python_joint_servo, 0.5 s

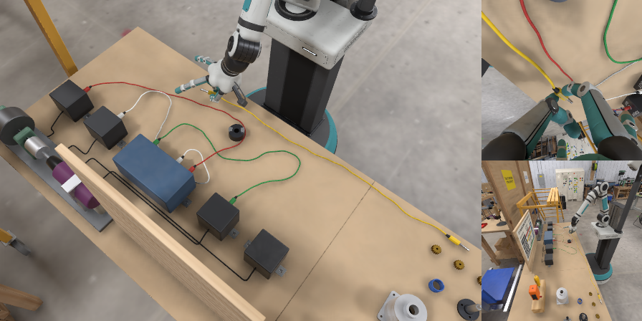R joints -11 11 133 -37 40 113, 458 -25 65, 11 -38 -92, 27 -88 39, 158, tips 0 28 100, 12 -3 145, 69 96 129, -69 95 130, -13 -4 146. Torso joints 673. Base. Camera 1000 504 1008, -38 -29 -88, -63 78 1
arm.servo_j([-0.184, 0.190, 2.319, -0.654, 0.700, 1.975])
arm.gripper.move(0.158)
arm.move_thumb(0.000, 0.028, 0.100)
arm.move_index(0.012, -0.003, 0.145)
arm.move_middle(0.069, 0.096, 0.129)
arm.move_ring(-0.069, 0.095, 0.130)
arm.move_little(-0.013, -0.004, 0.146)
torso.move(0.673)
base.move(0.000, 0.000, 0.000)

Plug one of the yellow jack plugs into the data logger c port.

arm.servo_j([-0.071, 0.243, 2.232, -0.674, 0.542, 1.531])
arm.move_index(0.006, -0.003, 0.142)
arm.move_middle(0.069, 0.095, 0.130)
arm.move_ring(-0.069, 0.094, 0.129)
arm.move_little(-0.005, -0.004, 0.142)
